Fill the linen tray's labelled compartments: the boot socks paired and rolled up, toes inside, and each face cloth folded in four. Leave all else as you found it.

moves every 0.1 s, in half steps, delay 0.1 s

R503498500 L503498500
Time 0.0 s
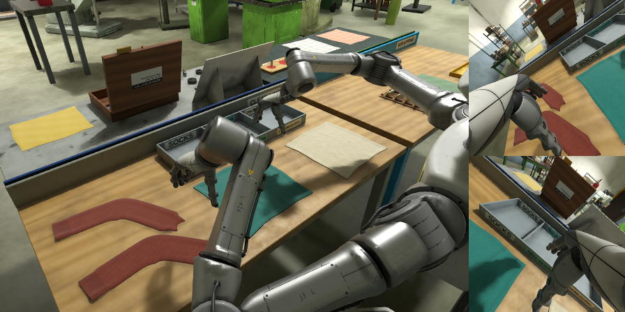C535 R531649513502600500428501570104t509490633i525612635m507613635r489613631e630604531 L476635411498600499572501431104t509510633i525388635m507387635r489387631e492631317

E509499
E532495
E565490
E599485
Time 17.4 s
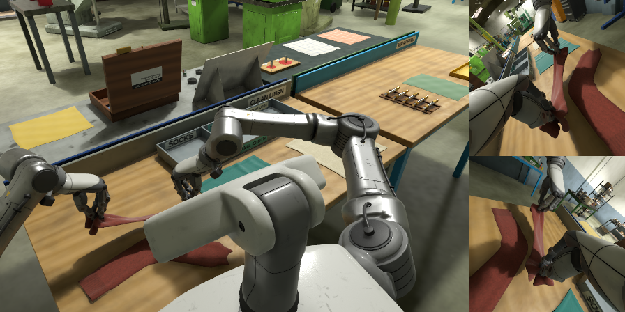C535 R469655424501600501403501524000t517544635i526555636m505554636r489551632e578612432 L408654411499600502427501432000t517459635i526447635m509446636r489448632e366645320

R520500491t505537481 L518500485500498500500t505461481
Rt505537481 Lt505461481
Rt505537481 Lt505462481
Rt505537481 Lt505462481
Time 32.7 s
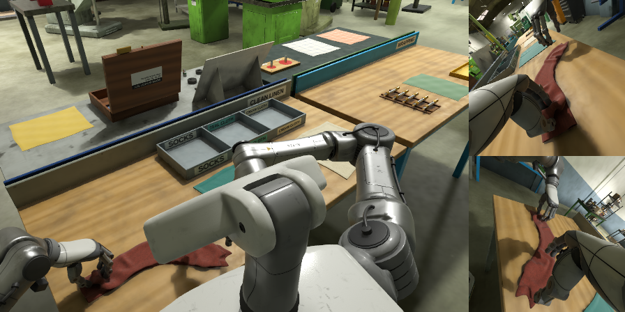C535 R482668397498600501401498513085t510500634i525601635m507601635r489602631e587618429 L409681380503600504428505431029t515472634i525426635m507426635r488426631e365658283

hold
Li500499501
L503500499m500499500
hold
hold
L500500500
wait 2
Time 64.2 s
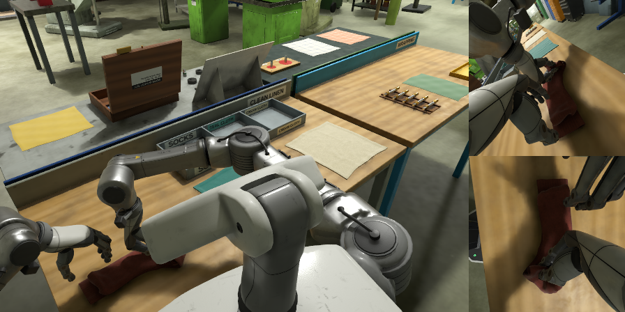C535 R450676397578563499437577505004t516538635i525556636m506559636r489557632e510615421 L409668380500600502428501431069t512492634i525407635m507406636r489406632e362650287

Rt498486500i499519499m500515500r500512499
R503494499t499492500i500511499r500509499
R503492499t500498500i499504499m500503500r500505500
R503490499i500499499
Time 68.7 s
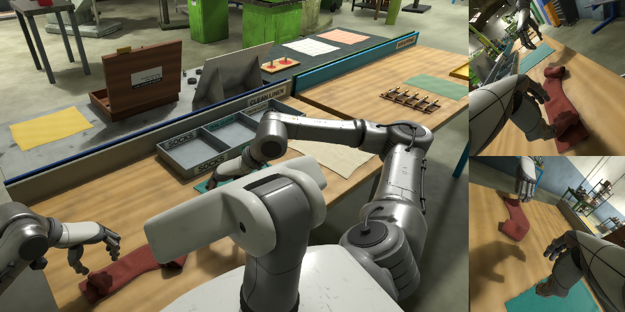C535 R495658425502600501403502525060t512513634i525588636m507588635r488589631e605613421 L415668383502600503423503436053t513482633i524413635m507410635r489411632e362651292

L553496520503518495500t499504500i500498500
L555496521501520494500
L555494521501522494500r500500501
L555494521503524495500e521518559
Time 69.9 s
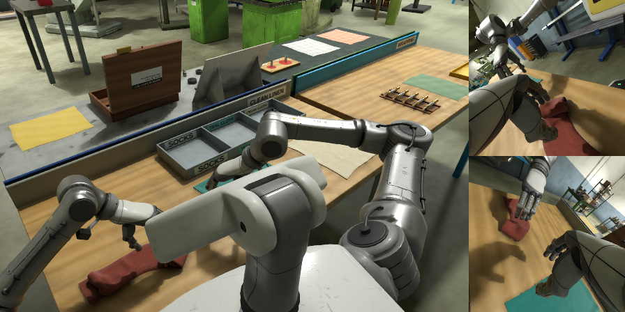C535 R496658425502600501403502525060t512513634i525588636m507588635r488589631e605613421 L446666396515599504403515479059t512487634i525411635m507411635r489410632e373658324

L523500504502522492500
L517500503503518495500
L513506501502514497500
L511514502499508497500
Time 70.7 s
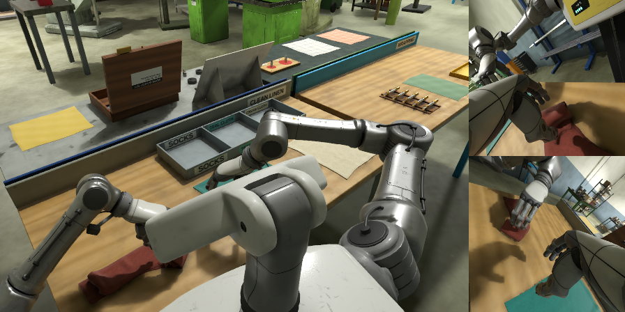C535 R496658425502600501403501525060t512513634i525588636m507588635r488589631e605613421 L453671398522598502402522500059t512487634i525411635m507411635r489410632e379661330

L504526498501504498500
L503522499501502498500
L501516498
hold
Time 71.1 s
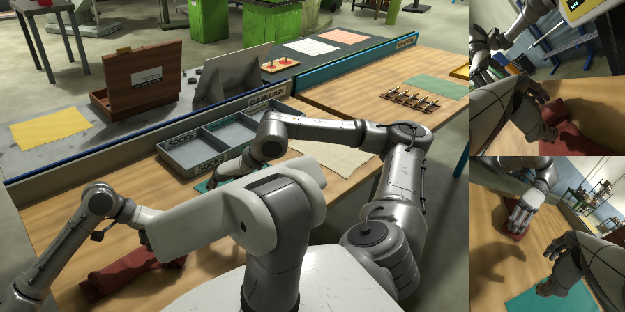C535 R496658425502600501403501525060t512513634i525588636m507588635r488589631e605613421 L454676398523597501403523503059t512487634i525411635m507411635r489410632e380664329

L499502497
hold
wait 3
L500498496
hold
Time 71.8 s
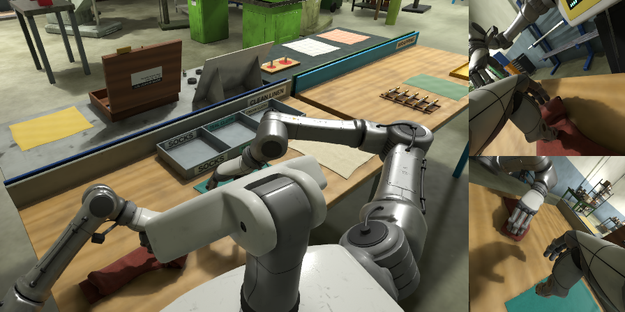C535 R496658425502600501403501525060t512513634i525588636m507588635r488589631e605613421 L454678398523597501403523503059t512487634i525411635m507411635r489410632e381665329

L499498497
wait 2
L499498497500502500500
Le482470503
Le460434501
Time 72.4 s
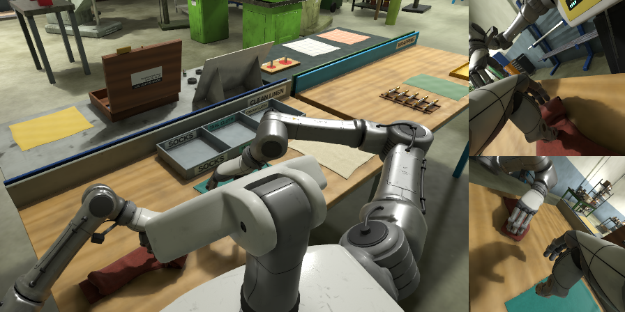C535 R496658425502600501403501525060t512513634i525588636m507588635r488589631e605613421 L454677397523597501403523503059t512487634i525411635m507411635r489410632e380665329

Le452414502
Le456410504
Le462408505
Le474426505
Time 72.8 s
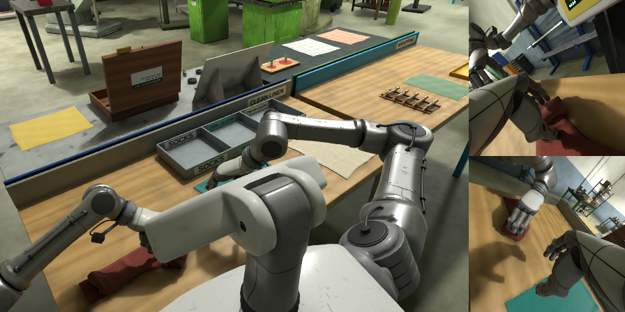C535 R496658425502600501403502525060t512513634i525588636m507588635r488589631e605613421 L454678397523597501403523503059t512487634i525411635m507411635r489410632e372650329

hold
hold
hold
hold
hold
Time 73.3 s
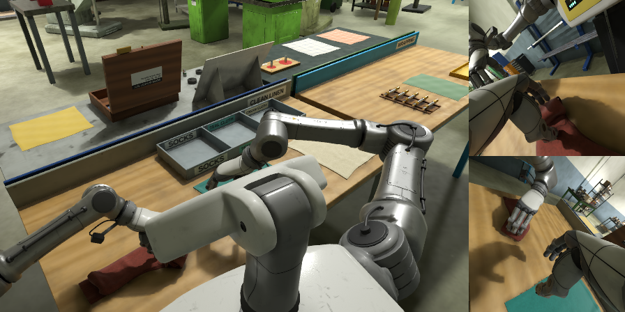C535 R495658425502600501403501525060t512513634i525588636m507588635r488589631e605613421 L454677397523597501403523503059t512487634i525411635m507411635r489410632e369640330

L503500499500500504500
L503502499500500512500
L504502498501500514500
L504502498501500514500
hold
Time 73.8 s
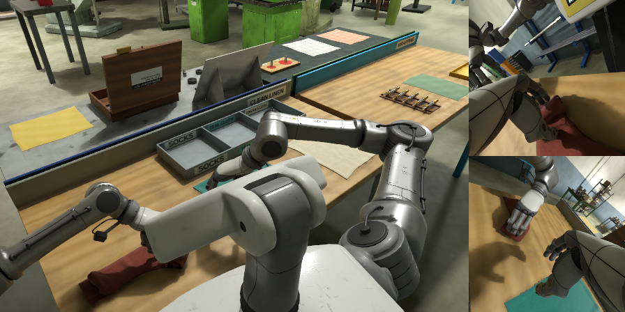C535 R496658425502600501403502525060t512513634i525588636m507588635r488589631e605613421 L454678398517599501401517503059t512487634i525411635m507411635r489410632e369638332

hold
hold
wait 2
L498500499500500496500t501496500i500503500m500503500r500503500
L497500498501500491500t501495500i500505500m500505500r500505500
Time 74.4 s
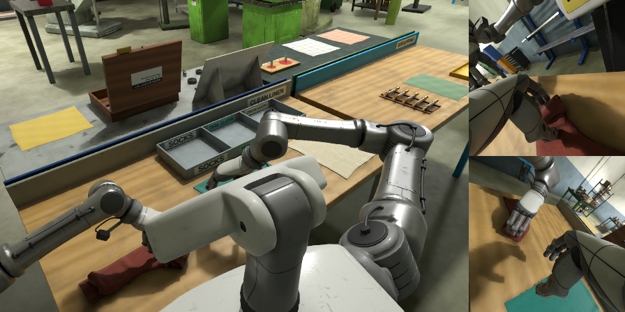C535 R496658425502600501403501525060t512513634i525588636m507588635r488589631e605613421 L454678398513599501401513503059t512487634i525411635m507411635r489410632e369638333

L497500498500500488500t501495500i500505500r500505500
L497500498500500488500t501496500i500505500m500504500r500505500
L497498498500500488500t501496500i500505500m500504500r500506500
L498498496500500488500i500505500m500504500r500506500
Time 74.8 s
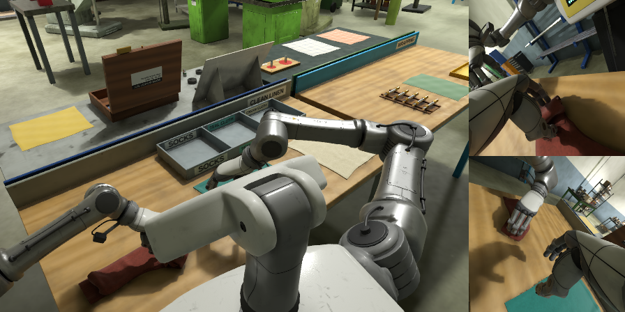C535 R496658425502600501403501525060t512513634i525588636m507588635r488589631e605613421 L454679398521598501402521503048t513481634i525417635m506416635r489416632e369640331

L498500496500500488500t500497500i500505500m500504500r500506500e497508489
L497500498500500488500t500497500i500505500m500504500r500506500
L497500498500500488500t501497500i500505500m500504500r500506500
L498500499500500488500t501496500i500505500m500504500r500506500
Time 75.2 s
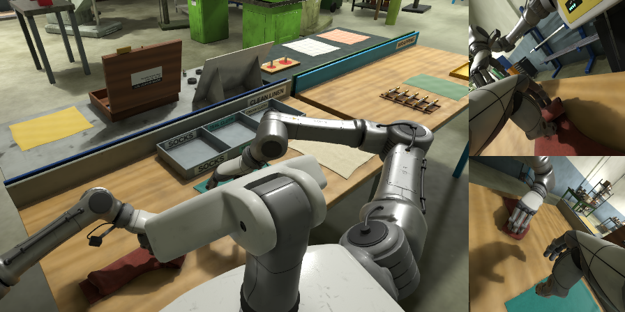C535 R496658425502600501403501525060t512513634i525588636m507588635r488589631e605613421 L453678397529596501404529503039t514478634i525423635m506422635r489424632e368642328

L498500499500500488500i500505500m500504500r500506500
L499498497500500488500t501496500i500505500m500504500r500506500
L497500498500500488500i500505500m500504500r500506500
L497500498500500488500t501496500i500505500m500504500r500506499
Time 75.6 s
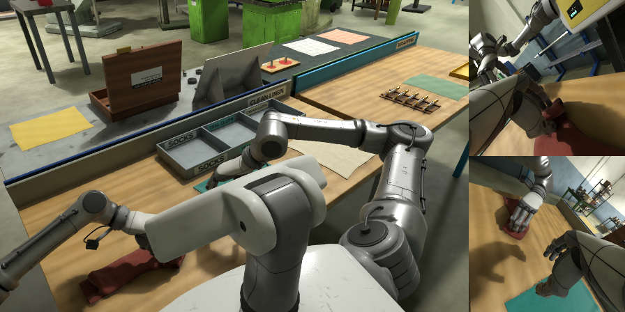C535 R496658425502600501403501525060t512513634i525588636m507588635r488589631e605613421 L453678398537593501407536503030t515474634i525430635m506427635r489432632e369645326

L498498499500500493500t501496500i500505500m500504500r500506499
Li500505500m500504500r500506500
Lt501496500i500505500m500504500
Lt501496501i500506500m500504501r500505500
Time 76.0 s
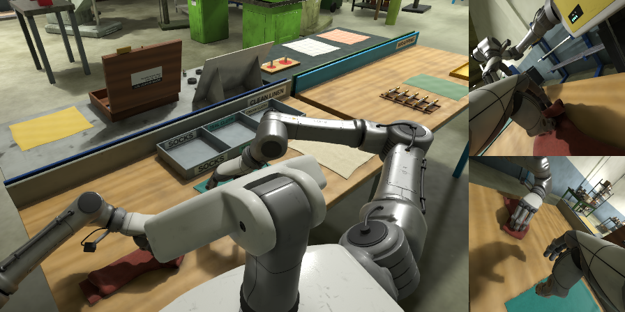C535 R495658425502600501403502525060t512513634i525588636m507588635r488589631e605613421 L453678398542591501409541503020t515470634i525436636m506432635r489439631e369647325

Lt501496500i500506499m500504500r500506500
Lt501495500i500506500m500505500r500506500
Lt501494500i500506500m500506500r500505500
Lt501494500i500506499m500505500
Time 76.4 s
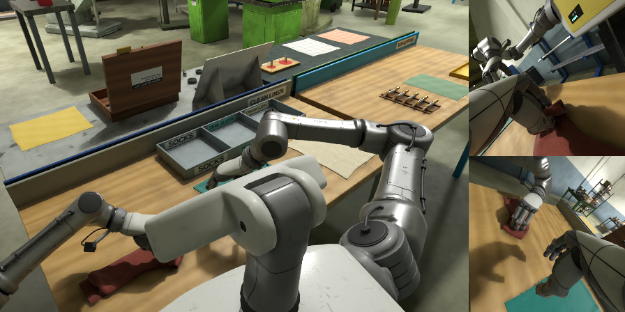C535 R496658425502600501403501525060t512513634i525588636m507588635r488589631e605613421 L453678398541591501409541503011t516466634i525442636m506437635r489445632e369647325

Lt501493500i500507498m500505500
Lm500506499
Lt501496499m500506500r500501499
Li498502499m500507499
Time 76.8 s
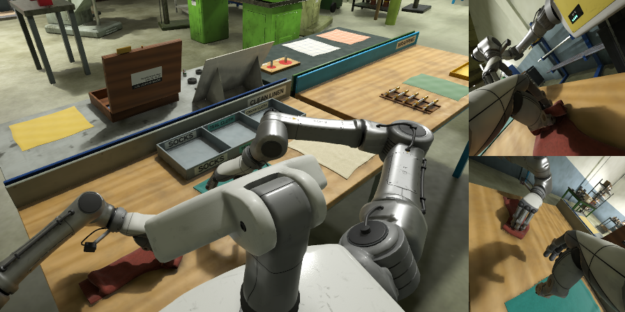C535 R496658425502600501403501525060t512513634i525588636m507588635r488589631e605613421 L453678398541591501409541503005t516465636i527445636m507442636r489448632e369647325

Lt502490498i498504499m500502499
Lt502485496i498506498m500502497
Lt502481495i498509497m499503497
Lt502481495m499505497
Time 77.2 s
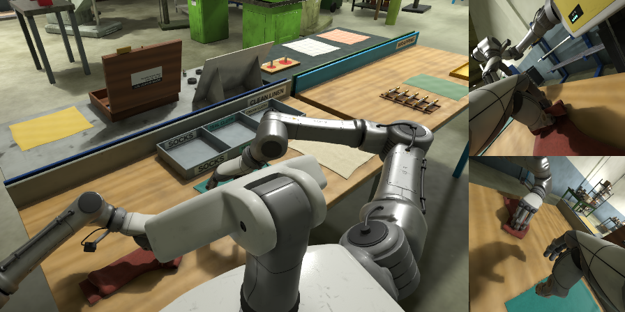C535 R496658425502600501403501525060t512513634i525588636m507588635r488589631e605613421 L453678398541591501409541503004t516464636i526444636m507443636r489448631e369647325

Lt502482495i497509497
Lt502482495
L499496497499498497500t502482495
L499490497500498493500t502482495
L498484496500496488500t502482494
L498482496501494487500t502482494
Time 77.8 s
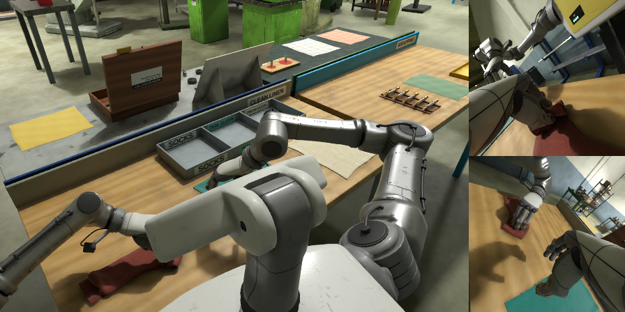C535 R496658425502600501403501525060t512513634i525588636m507588635r488589631e605613421 L453678398543590501410543502004t516463636i525444636m506442636r489448631e369647324

L496482495500494484500t502482494
L494482494501494482500t502482495
L491484495501490482500t502482495
L490488497502488485500t502482495
